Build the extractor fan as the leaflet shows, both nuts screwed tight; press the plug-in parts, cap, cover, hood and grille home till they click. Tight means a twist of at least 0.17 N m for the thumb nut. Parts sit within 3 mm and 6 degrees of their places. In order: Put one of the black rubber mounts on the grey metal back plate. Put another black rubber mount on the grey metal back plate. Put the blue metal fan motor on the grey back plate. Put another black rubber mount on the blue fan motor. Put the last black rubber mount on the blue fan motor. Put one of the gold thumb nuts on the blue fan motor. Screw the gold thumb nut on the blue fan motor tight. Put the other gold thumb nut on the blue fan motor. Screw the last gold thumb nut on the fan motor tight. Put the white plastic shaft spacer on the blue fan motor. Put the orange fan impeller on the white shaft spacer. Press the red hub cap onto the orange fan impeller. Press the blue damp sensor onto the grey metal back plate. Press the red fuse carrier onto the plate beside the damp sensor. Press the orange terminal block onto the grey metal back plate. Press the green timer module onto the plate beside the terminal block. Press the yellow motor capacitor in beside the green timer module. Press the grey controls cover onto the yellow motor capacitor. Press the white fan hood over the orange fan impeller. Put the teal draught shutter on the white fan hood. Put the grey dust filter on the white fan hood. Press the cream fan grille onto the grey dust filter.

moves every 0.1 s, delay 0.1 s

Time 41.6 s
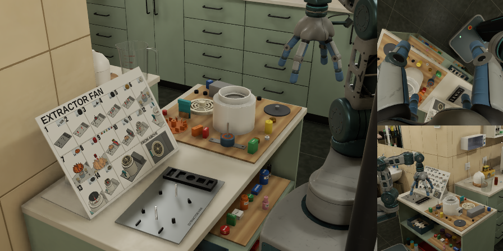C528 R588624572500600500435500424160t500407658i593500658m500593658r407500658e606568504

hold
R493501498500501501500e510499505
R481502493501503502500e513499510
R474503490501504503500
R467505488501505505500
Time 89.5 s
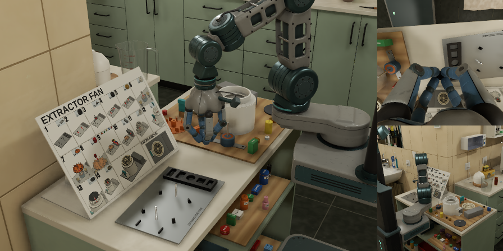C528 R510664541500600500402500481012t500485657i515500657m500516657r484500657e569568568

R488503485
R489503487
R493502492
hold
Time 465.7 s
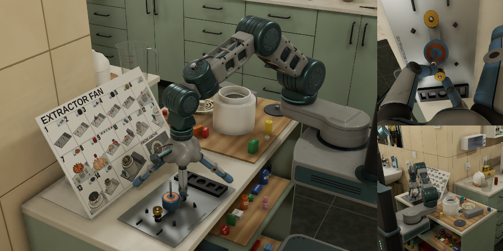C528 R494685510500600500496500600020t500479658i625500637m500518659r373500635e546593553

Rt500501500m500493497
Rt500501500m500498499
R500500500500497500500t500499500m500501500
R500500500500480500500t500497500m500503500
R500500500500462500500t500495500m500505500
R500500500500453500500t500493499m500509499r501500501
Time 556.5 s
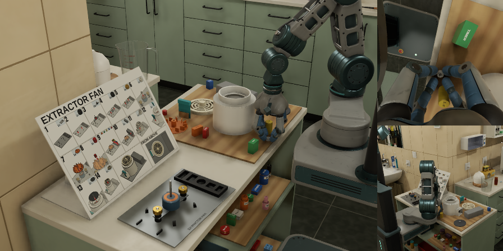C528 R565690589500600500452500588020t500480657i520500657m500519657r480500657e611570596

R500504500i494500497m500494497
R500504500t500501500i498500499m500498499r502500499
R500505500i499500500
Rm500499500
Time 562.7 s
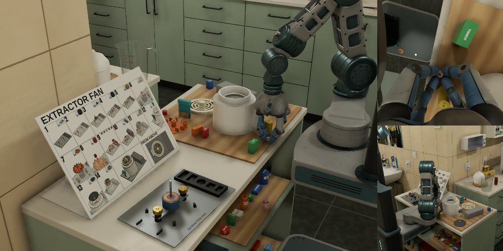C528 R565690589500600500452500588019t500481657i519500657m500519657r482500657e612570595

R500501500i501500500
R500503500
R500504500
R500504500
R500504500r499500500
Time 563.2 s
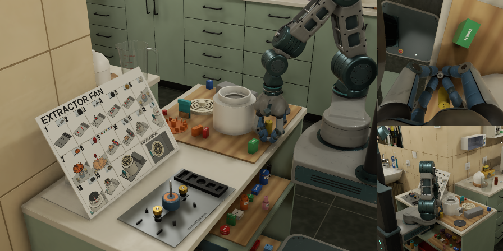C528 R565691589500600500452500588020t500480657i520500657m500520657r481500657e611570595

hold
Ri501500501
Rt500499501
Rm500501501r498500501
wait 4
Rr498500501
Ri502500501
hold
hold
Rt500504501i496500501m500496501r504500501
Rt500504500i496500500m500496500
R500504500t500503500i498500500m500498500r503500500
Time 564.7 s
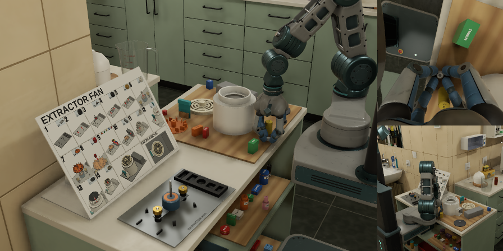C528 R565691589500600500452500588018t500482658i518500658m500518658r482500658e611570595

Rt500510495i486500493m500486493r514500493
Rt500516491i476500486m500476486r524500486
R499503500t500516491i476500486m500476486r524500486
Rt500513493i479500488m500479488r521500488
Rt500510495i483500491m500483491r517500491
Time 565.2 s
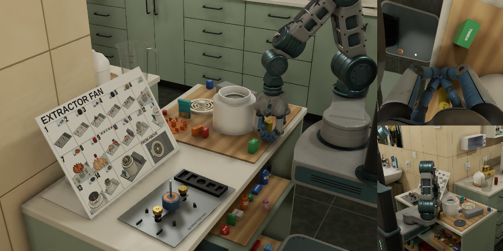C528 R565691589500600500452500588008t500486656i514500656m500514656r486500656e611570595

R500503500t500508496i486500492m500486492r515500492
Rt500505498i492500496m500492496r509500495
Rt500502499i496500498m500495498r506500497
R500501500
R500501500
R500502500t500504499i494500498m500493497
hold
R500501500i494500497
hold
R500501500
R500500500
hold
R500500500t500503498i495500498m500494497
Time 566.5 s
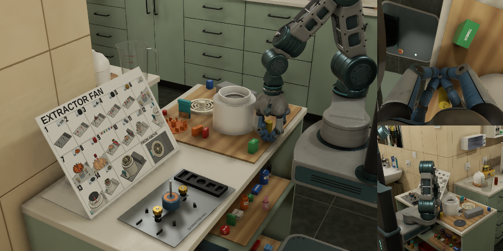C528 R565690589500600500452500588010t500486657i514500656m500514657r485500657e611570595

R500499500
hold
R500499500r505500498
R500499500
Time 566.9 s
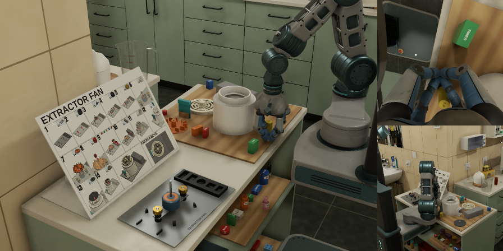C528 R565690589500600500452500588007t500487656i513500656m500512656r488500656e612570595

R500498500r503500499
R500498500i496500498
R500498500r503500498
R499498500t500496502i503500502m500504502r496500502
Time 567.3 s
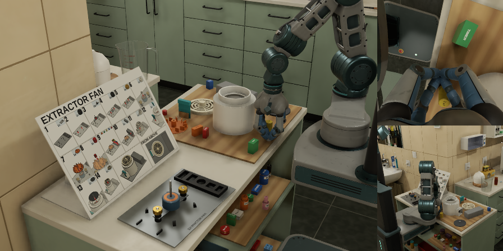C528 R565689589500600500452500588005t500488655i511500656m500511655r489500655e612570595

R500500500t500500501i498500499m500498499r502500499
Rt500504498i491500496m500492496r508500496
Rt500508495i487500492m500487493r513500493
Rt500507496i488500494r512500494
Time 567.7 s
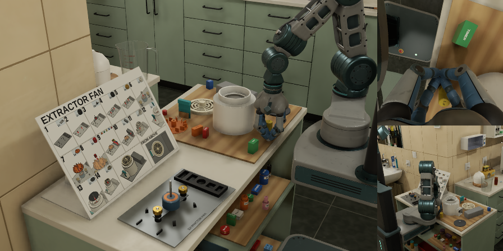C528 R565689589500600500452500588004t500488656i510500655m500511655r489500655e613570595

Ri489500494
hold
Rt500504498i493500496m500492496r507500496
Rt500497500i502500499m500501499r498500499
Rt500491502i510500502m500509502r490500502
Rt500491502i511500502m500511502r489500502
Rt500493502i509500502
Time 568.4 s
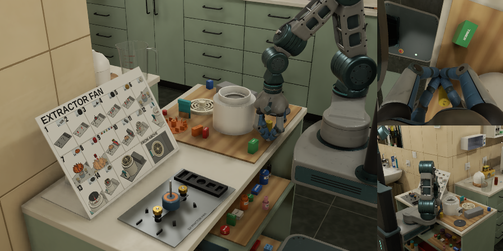C528 R565689589500600500452500588014t500483656i515500656m500515656r485500656e613570595

Rr495500501
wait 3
Rt500501500i499500500m500499500r501500500
R500501500t500504498i495500498m500495498r505500498
R500502500t500501500i499500500m500499500r501500500
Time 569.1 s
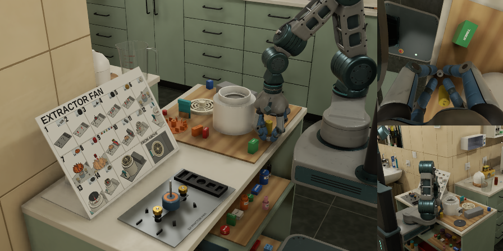C528 R565689589500600500452500588024t500478657i521500657m500522657r479500657e613570595

R500503500t500503499i495500498m500496498r504500498
R500503500m500497499r503500499
R500502500t500499500i501500500m500501500r499500500
R500502500t500501499i498500499m500498499r502500499
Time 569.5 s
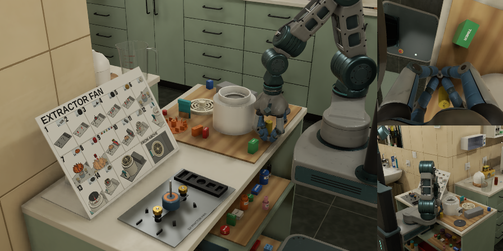C528 R565690589500600500452500588017t500482656i517500656m500518656r482500656e612570595

R500503500
R500503500m500497499
R500502500t500501500
R500502500m500499500r501500500
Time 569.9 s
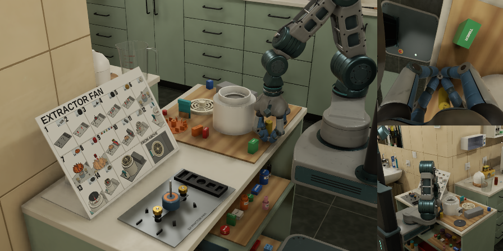C528 R565691589500600500452500588015t500482655i516500655m500516655r483500655e611570595

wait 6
R500503501
hold
hold
R500502501
hold
hold
hold
R500503500
hold
hold
R500502501
hold
hold
hold
R500503501
hold
hold
hold
R500502501
R500501501
hold
hold
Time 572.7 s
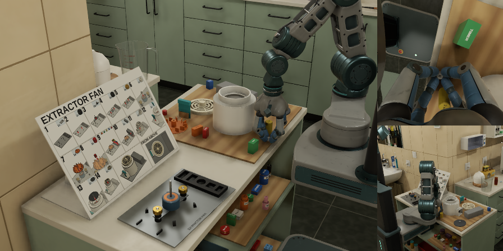C528 R565691589500600500452500588015t500483656i516500655m500516655r484500655e611570595

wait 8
R500501500
hold
hold
hold
R500500500
hold
R500501500
hold
hold
hold
hold
R500500500
hold
hold
R500499500
hold
hold
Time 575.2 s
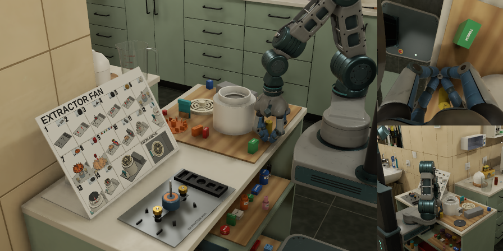C528 R565691589500600500452500588014t500483656i516500655m500516655r483500655e611570595

R500499500
hold
R500499500
R500499500
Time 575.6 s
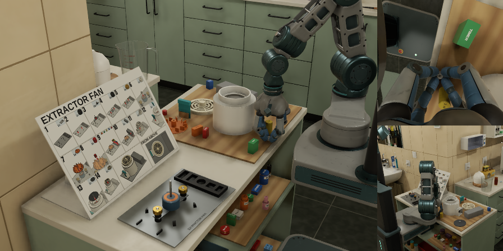C528 R565691589500600500452500588015t500483656i516500655m500516655r483500655e611570595

R500498500
R500498500
hold
hold
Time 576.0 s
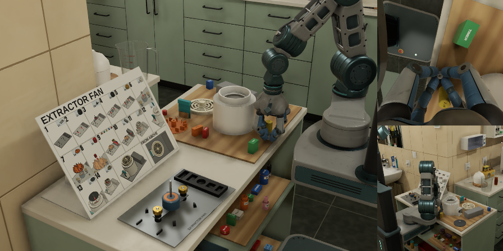C528 R565690589500600500452500588015t500483656i516500655m500516655r483500655e612570595

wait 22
R500497500
R500494500
R500493500
R500493501
R500489501
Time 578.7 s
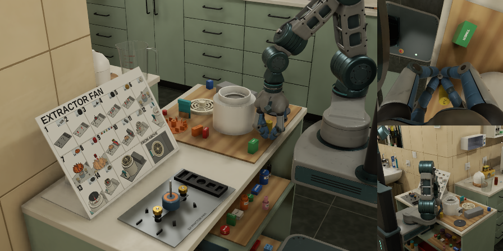C528 R565688589500600500452500588015t500483656i516500655m500516655r483500655e614570595

R500486500
R500484499
R499484499
R496487498
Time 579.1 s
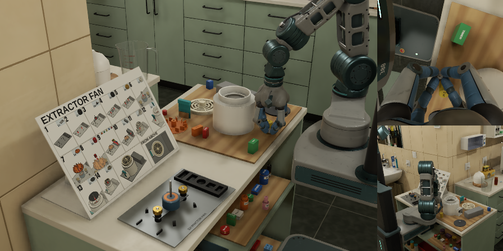C528 R565682589500600500452500588015t500483656i516500655m500516655r483500655e618569596

R494490496
R493492494
R493492493
R489493491
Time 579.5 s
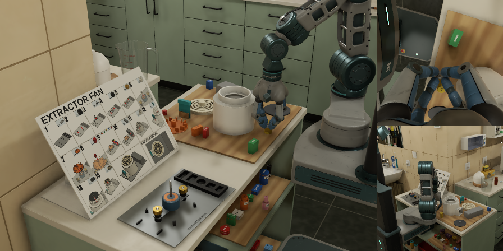C528 R563677588500600500452500588015t500483656i516500655m500516655r483500655e620568596

R484495488
R482497487
R481497486
R479497483
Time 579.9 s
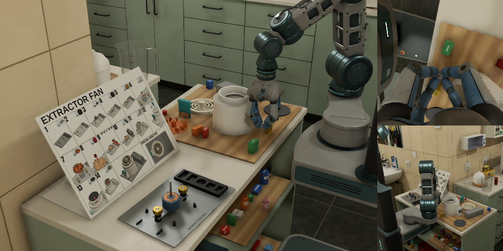C528 R557675583500600500452500588015t500483656i516500655m500516655r483500655e615569596

R477497479
R475497477
R475496478
R475497478
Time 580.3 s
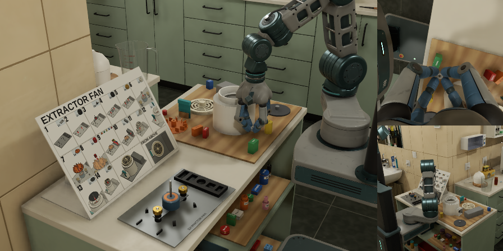C528 R548674575500600500452500588015t500483656i516500655m500516655r483500655e605570594

R475497478
R475497478
R475496477
R475496477i499500500
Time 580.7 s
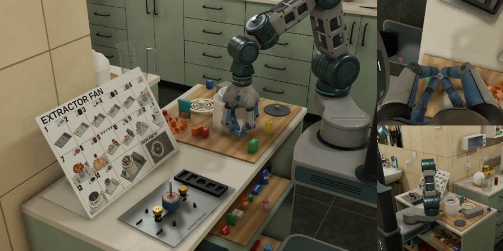C528 R537672565500600500452500588015t500483656i516500655m500516655r483500655e594572590

R475496476
R507501506500500500500
hold
hold
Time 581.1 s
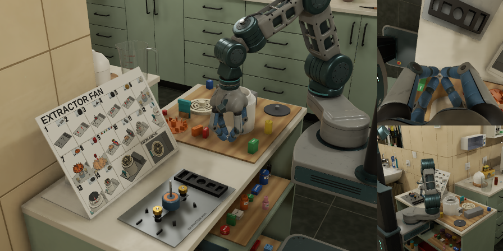C528 R530672559501600501452500588014t500483656i516500655m500516655r484500655e588573588

hold
hold
hold
hold
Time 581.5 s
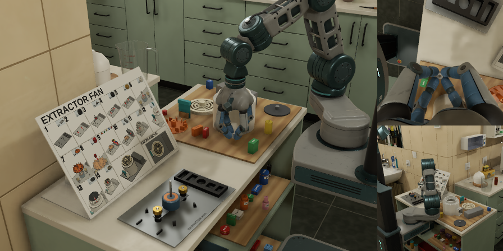C528 R533672561501600500452500588014t500483656i516500655m500516655r484500655e590573589

hold
hold
hold
hold
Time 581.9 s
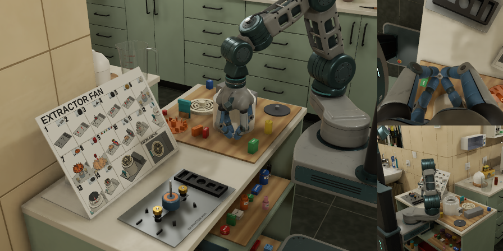C528 R533672562500600500452500588014t500483656i516500655m500516655r484500655e590573589

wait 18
R496499497
R493499494
R491499492
R492499491
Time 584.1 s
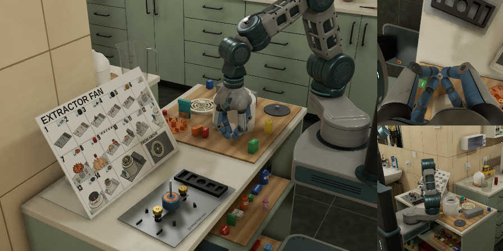C528 R531671560501600500452500588014t500483656i516500655m500516655r484500655e589573588

R490498489500500501500
R488497486
R487497485
R488498485
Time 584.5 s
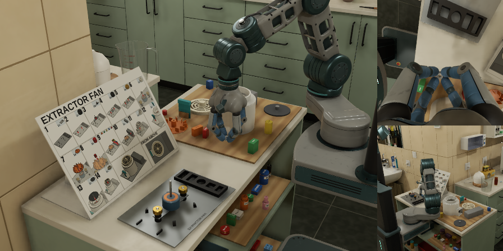C528 R526670555500600500452500588014t500483656i516500655m500516655r484500655e585574586

R488497485
R486497485
R482496480
R478495474
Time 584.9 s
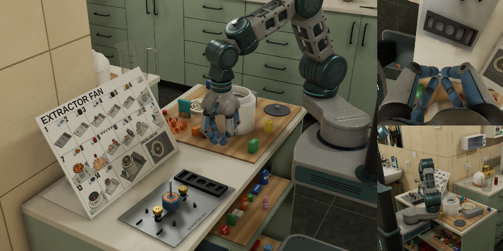C528 R520669548500600500452500588014t500483656i516500655m500516655r484500655e579575582

R476495472
R476495472
R476494472
R476494471e478513481
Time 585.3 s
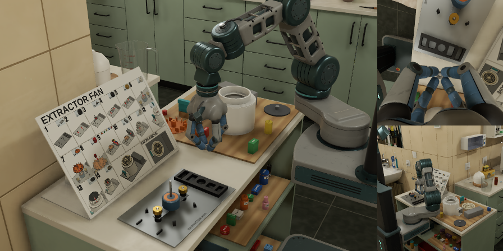C528 R510667536500600500452500588014t500483656i516500655m500516655r484500655e568579575

R476494470
R478495471
R480498472
R483499474
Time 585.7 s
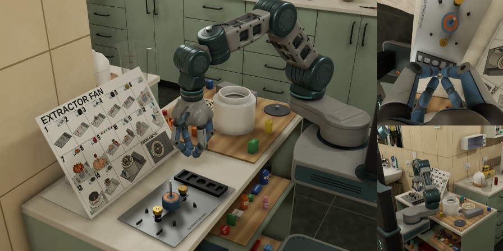C528 R500664523500600500452500588014t500483656i516500655m500516655r484500655e558584567

R485499475
R485499475
R485500475
R486500476
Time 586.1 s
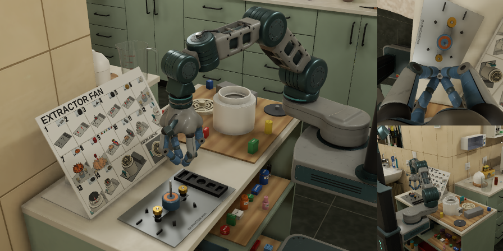C528 R493664513500600500452500588014t500483656i516500655m500516655r484500655e550588558

R489500481
R492501486
R494502490
R494503491
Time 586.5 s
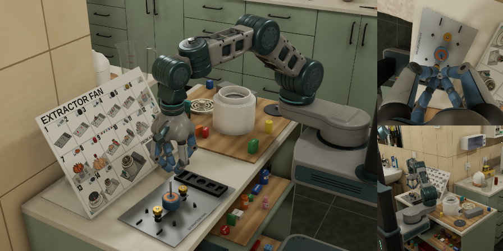C528 R489664505500600500452500588014t500483656i516500655m500516655r484500655e544591551

R496502494
hold
hold
hold
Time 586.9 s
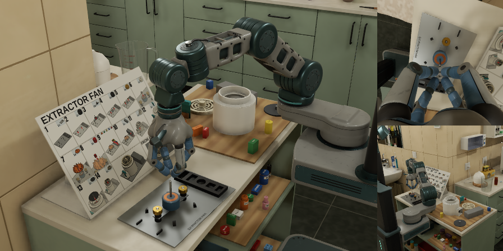C528 R488665503500600500452500588014t500483656i516500655m500516655r484500655e543593549

hold
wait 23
R499500498
R498501495
R498501494
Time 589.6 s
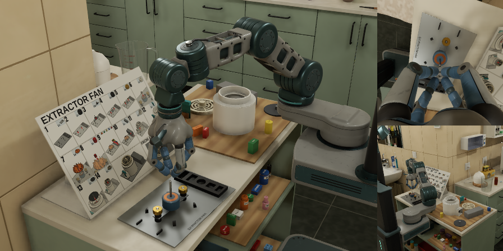C528 R487665503500600500452500588014t500483656i516500655m500516655r484500655e543593549

R498501494
R498500495
R498501495
R499502497
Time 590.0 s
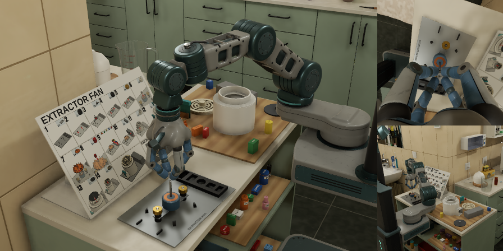C528 R487665500500600500452500588014t500483656i516500655m500516655r484500655e541594547

R500503499
hold
hold
hold
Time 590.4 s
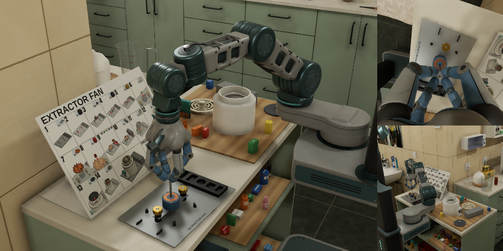C528 R486666499500600500452500588014t500483656i516500655m500516655r484500655e541594546

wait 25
R500501500
hold
R501501500
R501501500
R500502500
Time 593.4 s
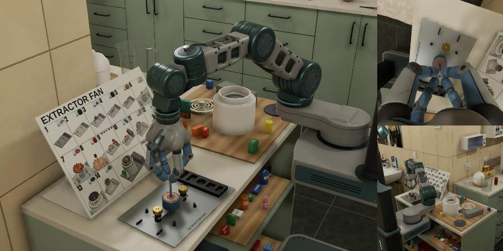C528 R486667499500600500452500588014t500483656i516500655m500516655r484500655e541594546

R500502500
R500502500
hold
R500501500
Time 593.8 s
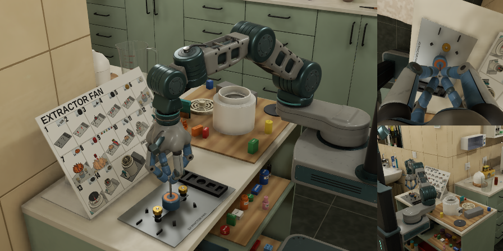C528 R486668499500600500452500588014t500483656i516500655m500516655r484500655e541595546

R500502500
hold
R500501500
R500501500
